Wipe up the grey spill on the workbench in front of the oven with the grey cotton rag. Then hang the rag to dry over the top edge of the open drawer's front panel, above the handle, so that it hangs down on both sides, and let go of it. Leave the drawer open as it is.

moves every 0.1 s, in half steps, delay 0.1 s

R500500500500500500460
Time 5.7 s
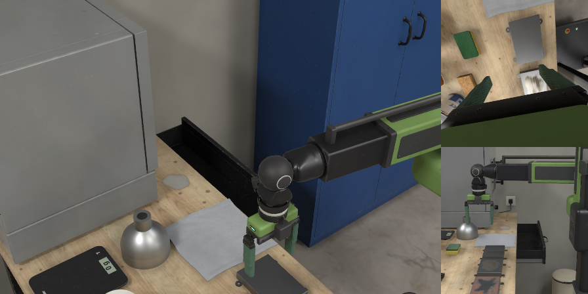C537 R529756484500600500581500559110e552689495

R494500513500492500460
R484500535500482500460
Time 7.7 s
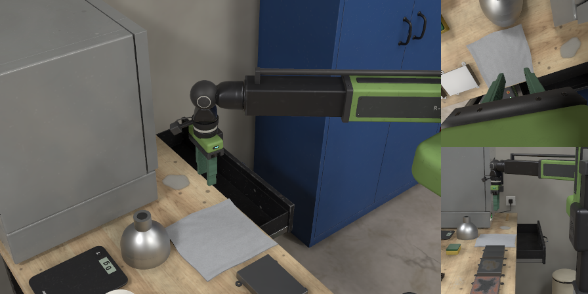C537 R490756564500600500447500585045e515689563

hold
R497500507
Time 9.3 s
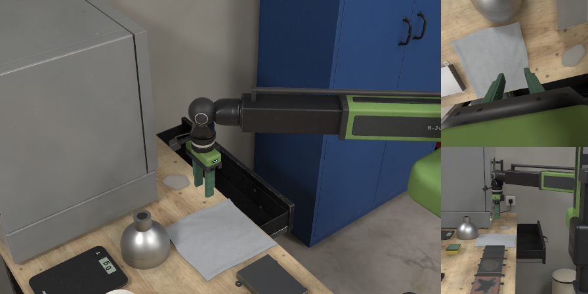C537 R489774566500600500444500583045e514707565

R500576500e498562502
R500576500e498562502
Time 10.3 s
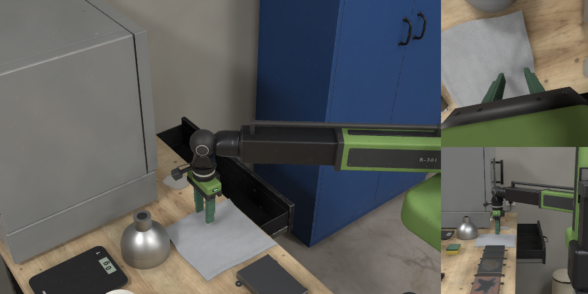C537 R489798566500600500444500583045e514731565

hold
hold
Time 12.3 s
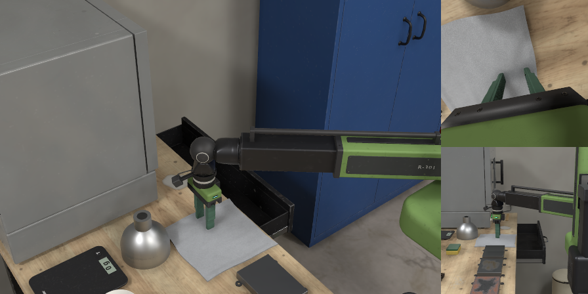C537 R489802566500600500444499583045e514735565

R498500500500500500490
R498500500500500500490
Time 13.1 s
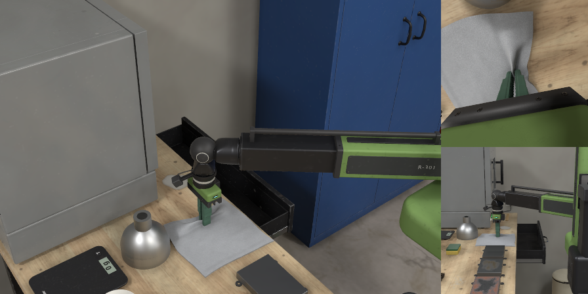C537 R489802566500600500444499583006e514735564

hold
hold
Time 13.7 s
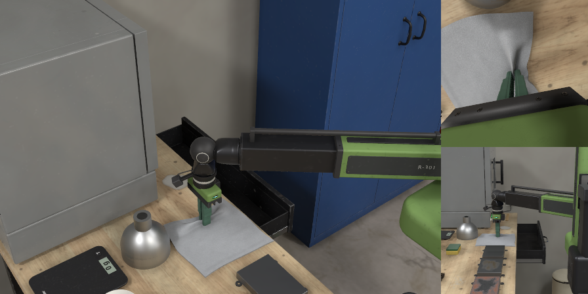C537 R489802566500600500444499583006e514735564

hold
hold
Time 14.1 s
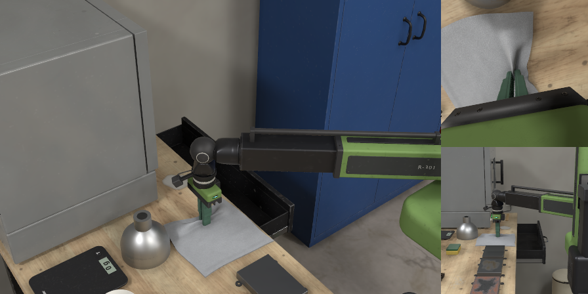C537 R489802566500600500444499583006e514735564

hold
hold
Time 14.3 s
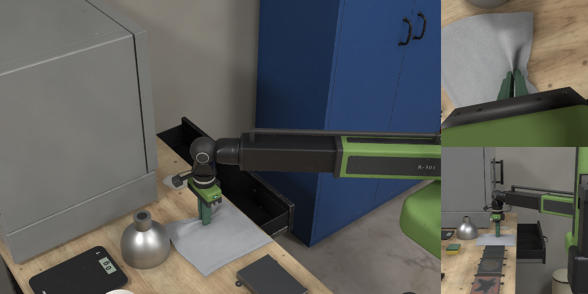C537 R489802566500600500444499583006e514735564

hold
hold
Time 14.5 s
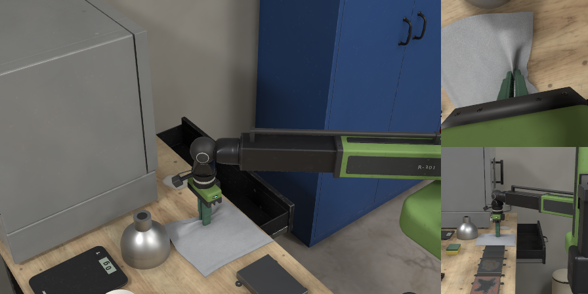C537 R489802566500600500444499583006e514735564

hold
hold
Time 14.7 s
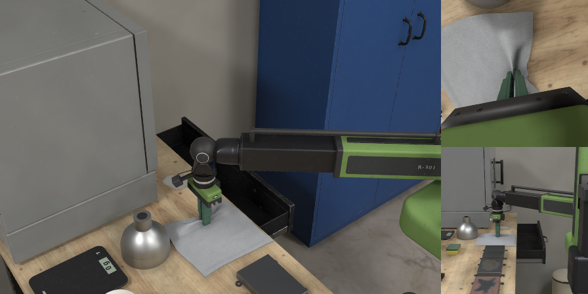C537 R489802566500600500444499583006e514735564

hold
hold
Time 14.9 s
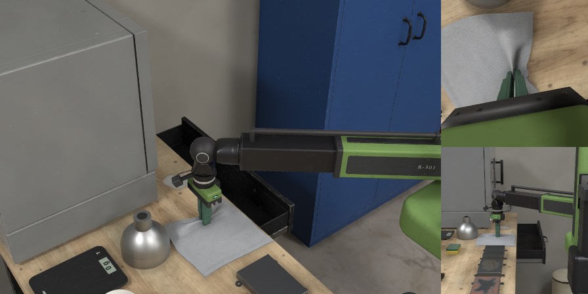C537 R489802566500600500444499583006e514735564

hold
hold
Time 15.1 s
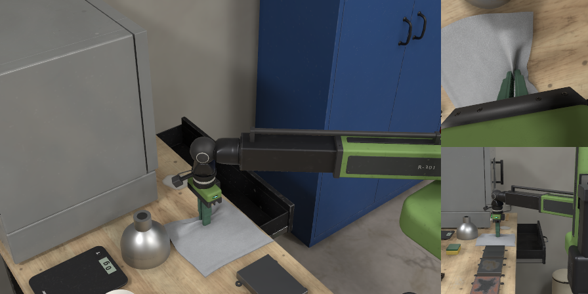C537 R489802566500600500444499583006e514735564

hold
hold
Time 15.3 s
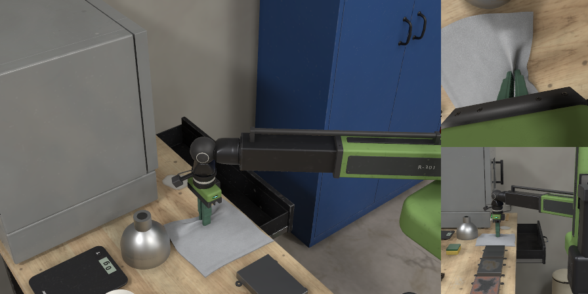C537 R489802566500600500444499583006e514735564

hold
hold
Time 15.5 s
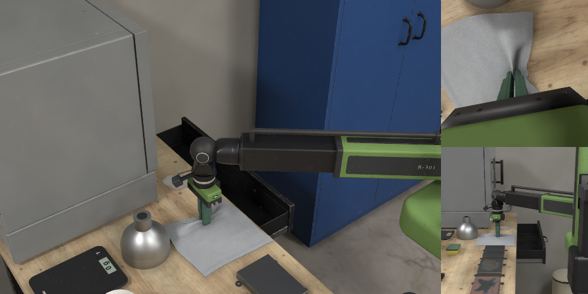C537 R489802566500600500444499583006e514735564

hold
hold
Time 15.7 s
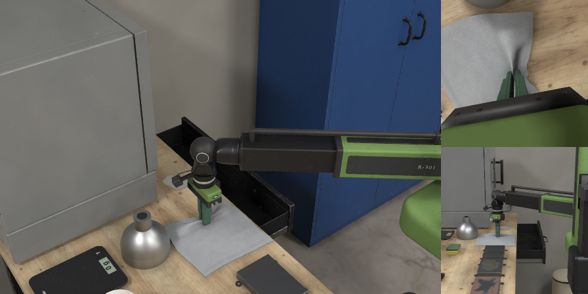C537 R489802566500600500444499583006e514735564

hold
hold
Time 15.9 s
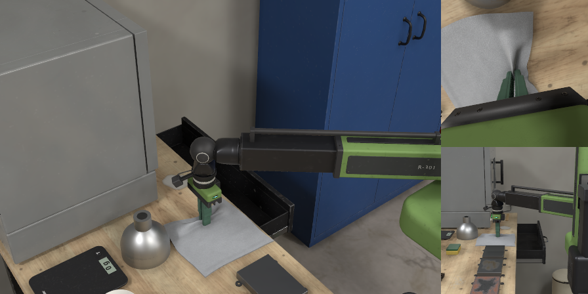C537 R489802566500600500444499583006e514735564

hold
hold
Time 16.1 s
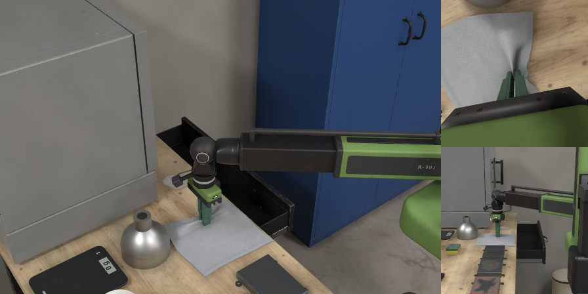C537 R489802566500600500444499583006e514735564

hold
hold
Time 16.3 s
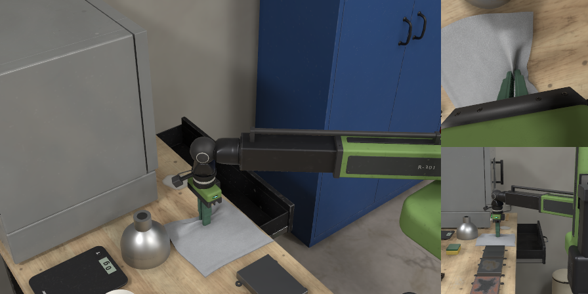C537 R489802566500600500444499583006e514735564

hold
hold
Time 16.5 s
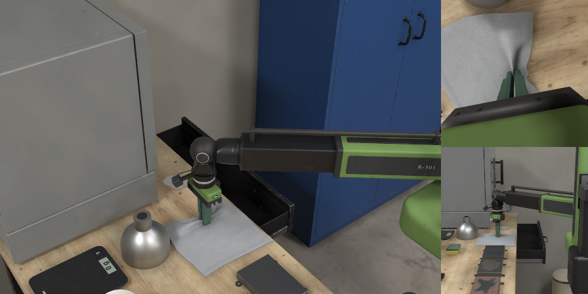C537 R489802566500600500444499583006e514735564

hold
hold
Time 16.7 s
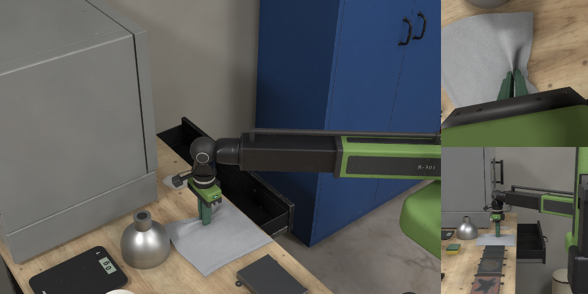C537 R489802566500600500444499583006e514735564

hold
hold
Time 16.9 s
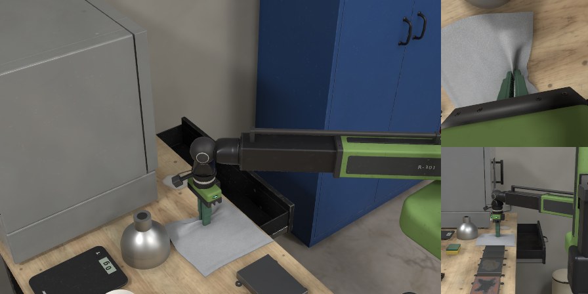C537 R489802566500600500444499583006e514735564

hold
hold
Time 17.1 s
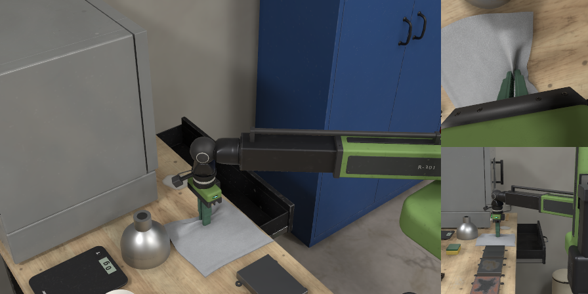C537 R489802566500600500444499583006e514735564

hold
hold
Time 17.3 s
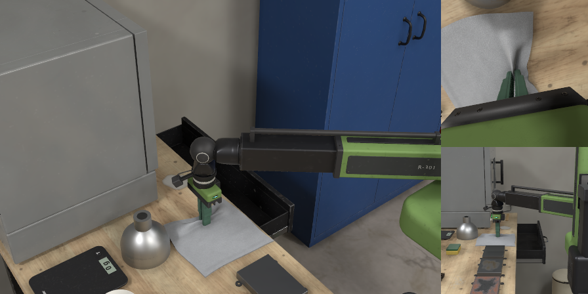C537 R489802566500600500444499583006e514735564

hold
R492500524500498500500
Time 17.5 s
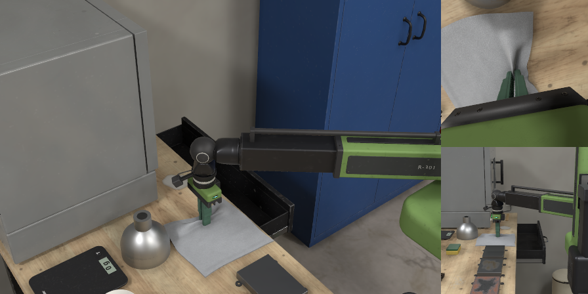C537 R489802566500600500444499583006e514735564

R484500549500496502500
R476500581500494502500
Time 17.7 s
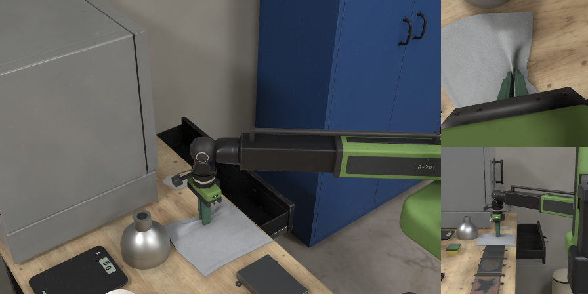C537 R488802569499600500443499582006e513735567

R473500600500494502500
R475500612503494504500
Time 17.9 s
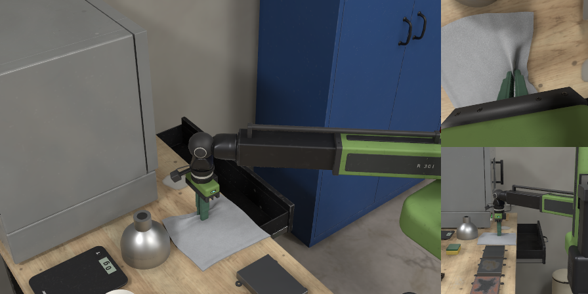C537 R486802576499600500442499582006e512735573

R478500618
R480500617503498504500
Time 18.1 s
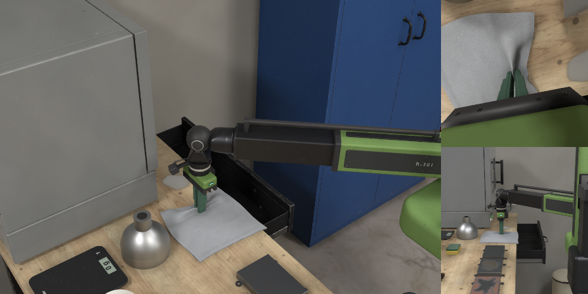C537 R484802584498600501441498581006e510735580

R475500610
R461500592501500504500
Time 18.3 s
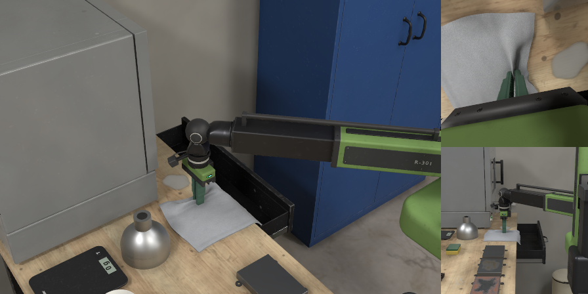C537 R483802593497600501441498581006e509735588

R448500572
R435500546503500504500
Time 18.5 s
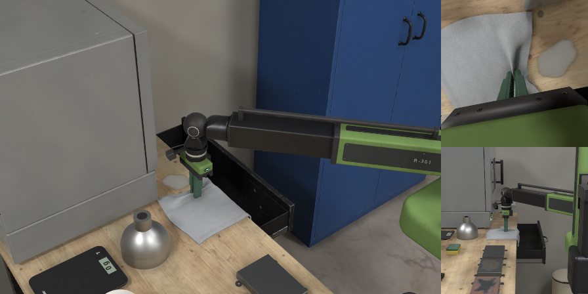C537 R479802599497600501441497581006e506735593

R425500525
R423500513
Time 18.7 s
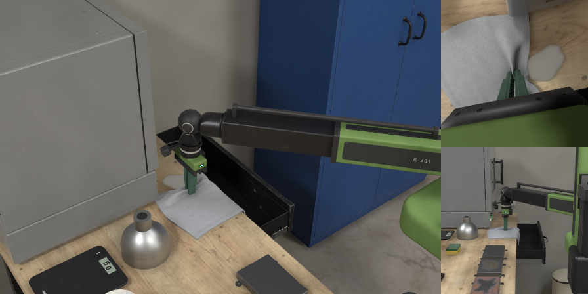C537 R474802602496600501441497581006e501735595

R429500512
R458500526500500502500
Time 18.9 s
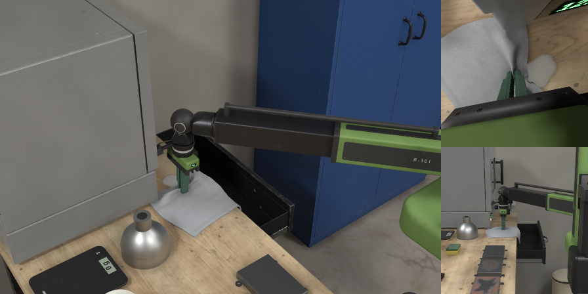C537 R468802603496600502441496581006e495735596

R489500543
R516500554
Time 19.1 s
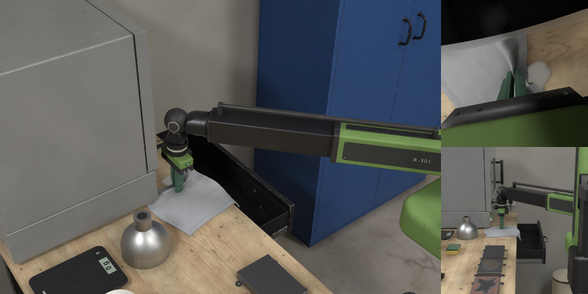C537 R466802605496600501441496580006e493735598

R527500560
R516500556
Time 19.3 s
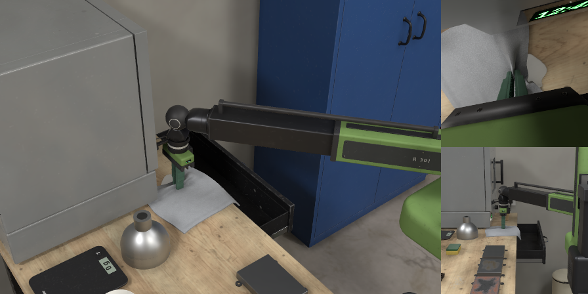C537 R468802609495600501441496581006e495735602

R498500545
R470500526
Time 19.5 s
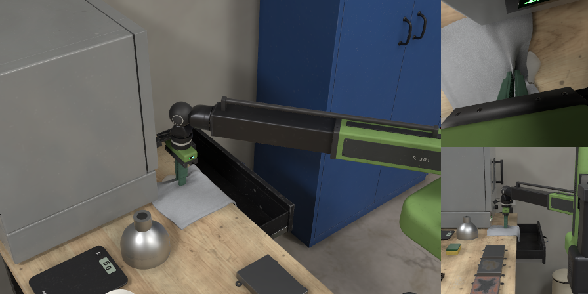C537 R469802613495600501441496581006e496735606

R450500507
R437500497
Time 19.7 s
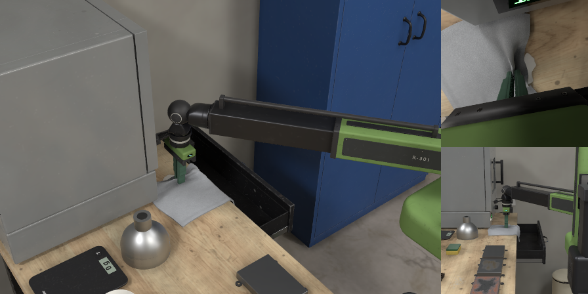C537 R466802614495600501441496581006e493735607

R434500495500502502500
R452500515500510502500
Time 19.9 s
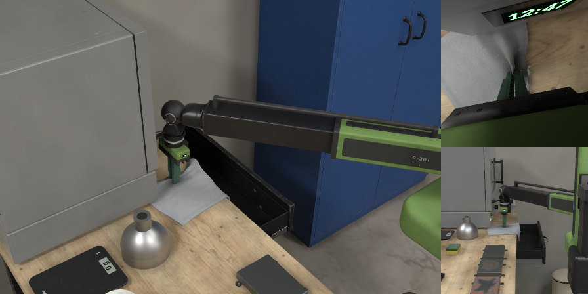C537 R461802614495600501441496581006e488735606

R478500534500518502500
R503500552500524502500
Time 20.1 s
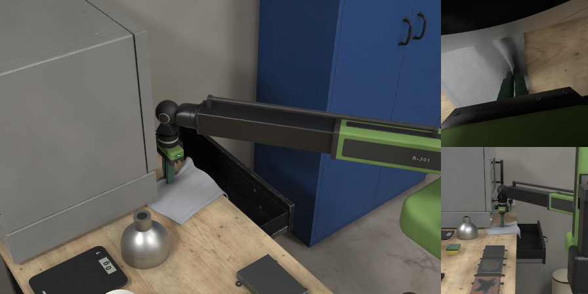C537 R458802615495600502444496583006e485735608

R523500559498530502500
R537500561498534500500
